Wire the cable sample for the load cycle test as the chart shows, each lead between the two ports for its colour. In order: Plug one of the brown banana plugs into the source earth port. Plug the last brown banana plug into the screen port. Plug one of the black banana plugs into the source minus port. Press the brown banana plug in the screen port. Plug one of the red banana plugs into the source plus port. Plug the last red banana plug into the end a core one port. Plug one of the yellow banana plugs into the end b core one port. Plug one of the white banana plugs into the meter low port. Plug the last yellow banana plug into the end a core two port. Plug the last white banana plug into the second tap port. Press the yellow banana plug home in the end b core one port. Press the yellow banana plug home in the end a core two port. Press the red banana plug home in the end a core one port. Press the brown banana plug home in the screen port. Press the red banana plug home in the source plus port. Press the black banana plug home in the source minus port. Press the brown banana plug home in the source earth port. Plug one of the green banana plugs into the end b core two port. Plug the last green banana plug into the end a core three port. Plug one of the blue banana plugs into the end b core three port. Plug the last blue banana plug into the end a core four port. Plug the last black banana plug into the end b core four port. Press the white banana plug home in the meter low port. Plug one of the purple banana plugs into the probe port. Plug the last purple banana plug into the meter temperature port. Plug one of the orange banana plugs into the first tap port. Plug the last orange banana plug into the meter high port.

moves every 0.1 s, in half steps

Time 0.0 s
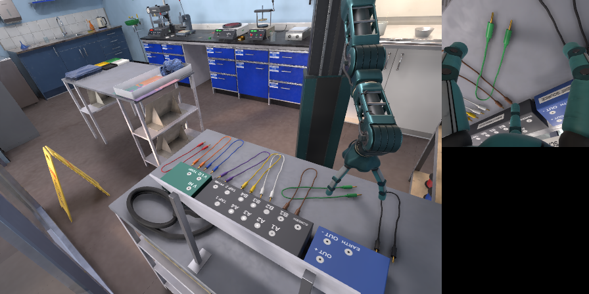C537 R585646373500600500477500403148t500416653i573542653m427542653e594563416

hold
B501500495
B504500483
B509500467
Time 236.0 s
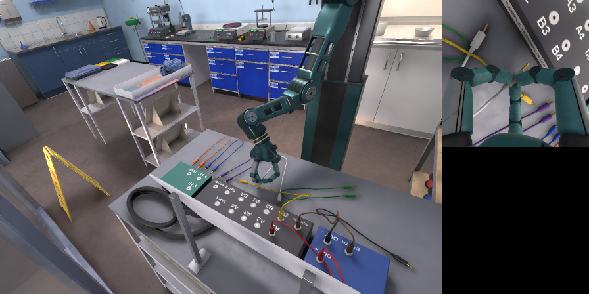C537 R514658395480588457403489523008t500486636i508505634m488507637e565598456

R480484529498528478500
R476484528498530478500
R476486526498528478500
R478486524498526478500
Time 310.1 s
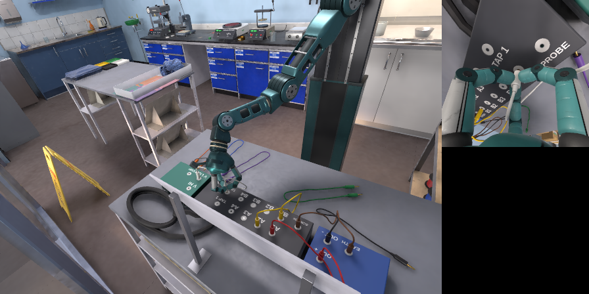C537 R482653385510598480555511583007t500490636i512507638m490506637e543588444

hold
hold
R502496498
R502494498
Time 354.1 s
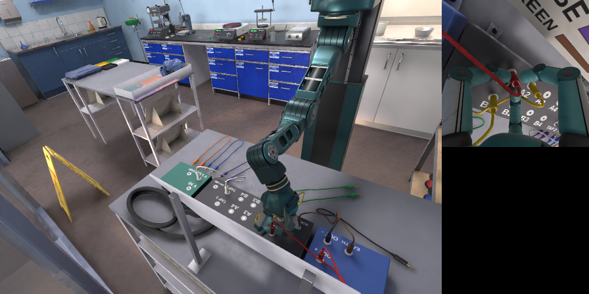C537 R515652341480597484414490549015t500484637i513508637m486508636e550598413

Rt500504500i496497500m504498500
Rt500504500i496497500m504498500
Rt500504500i499500500m500500501
Rt500501499i498499498m502499499
R500502500t500507495i489494492m510494493
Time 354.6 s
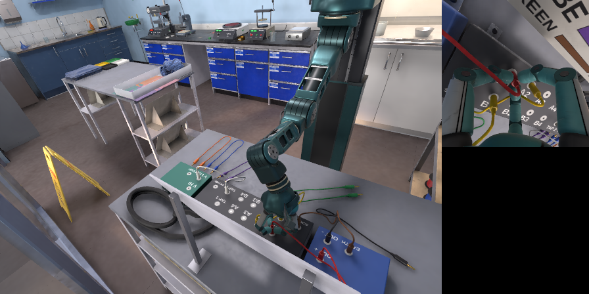C537 R515652341480597484414490549010t500488637i511507637m487507637e550598412

Rt500512491i483490486m517490486
Rt500513491i482490485m518489485
Rt500514489i481489483m520489483
hold
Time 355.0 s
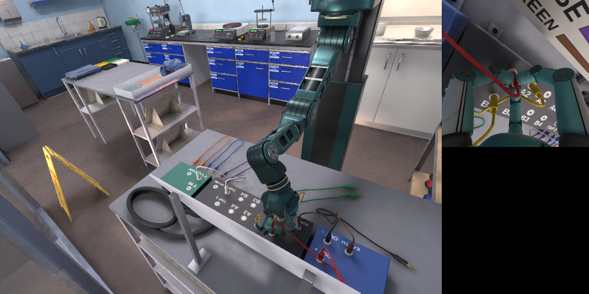C537 R515652342480597484414490549008t500488636i510506636m488507637e550598412

hold
R500504500
R500506500
R500510500t500515489i481489483m521488482
R500512500
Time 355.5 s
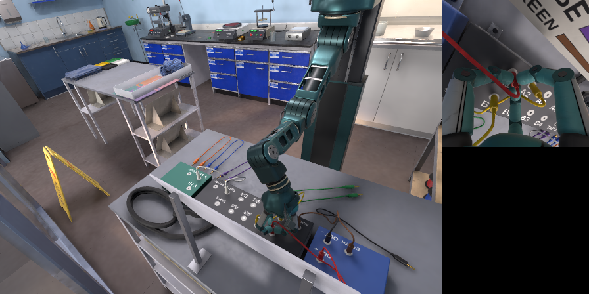C537 R515652342480597484414490549008t500488636i509505636m488507636e550598412

R500516502
R500518502
R500522502502500500500
R500524502
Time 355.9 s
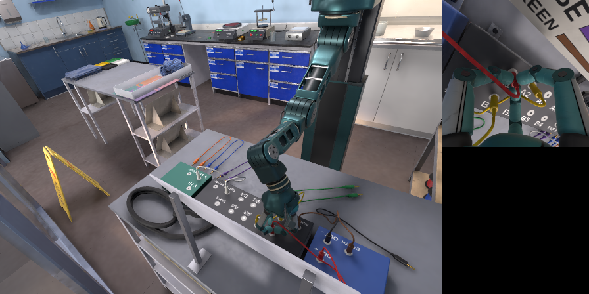C537 R515653342479596484414490549008t500488636i509505636m488507636e550598412

R500526502
R500530502
R500532502
R500534500
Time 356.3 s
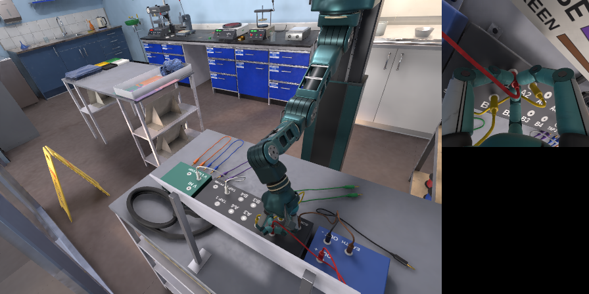C537 R515653342479596483414490549008t500488636i509505636m488507636e550597412

hold
hold
hold
hold
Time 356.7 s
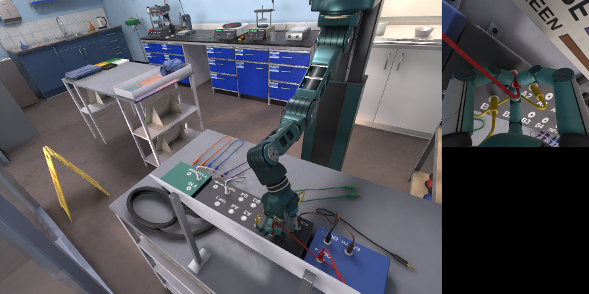C537 R515654342480597484414490549008t500488636i509505636m488507636e550597412

R498526500503500492500
R496526502503500486500
hold
R496528502500500496500
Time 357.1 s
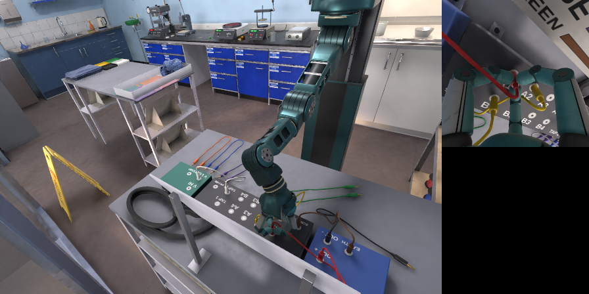C537 R515654342485598484413495549008t500488636i509505635m488507636e547591411

hold
hold
R500520500
R500514500
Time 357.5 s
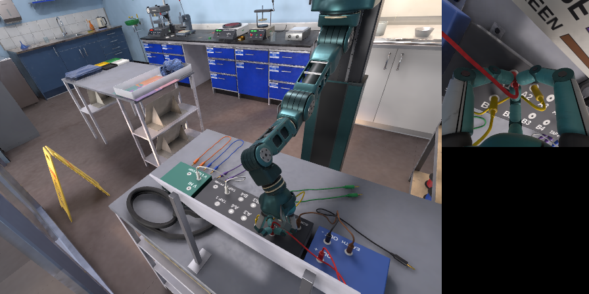C537 R515654342486598484413496549008t500488636i509505635m488507636e547591411

R500504500
R500496500
R500494500
hold
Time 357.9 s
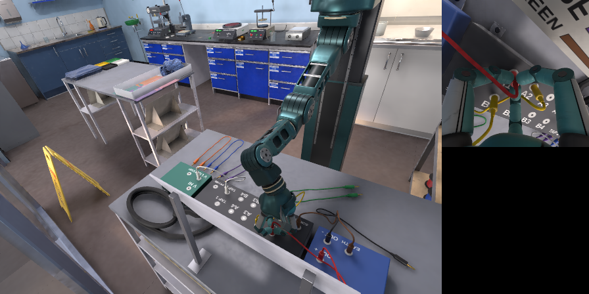C537 R515654342486598485413495549008t500488637i509505636m488507637e548593412

hold
hold
hold
R500494500
R500492498
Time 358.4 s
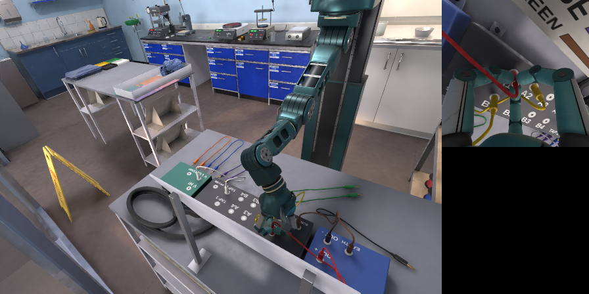C537 R515654342486598485413495549008t500488637i509505636m488507637e548593412

hold
hold
R500494498t500514489i482490484m520488483
R500496500t500506494i491495492m512493490
Rt500496499i503502498m500500497
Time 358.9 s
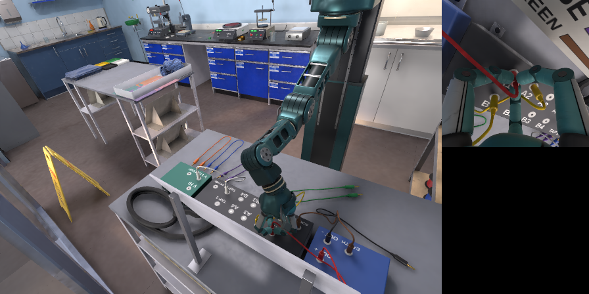C537 R515653342486598485413495549008t500488637i510506636m488507637e548593412

Rt500491501i508505500m495503499
Rt500491500i508505500m494503499
Rm494503500
Rt500499500i502501501m496502501
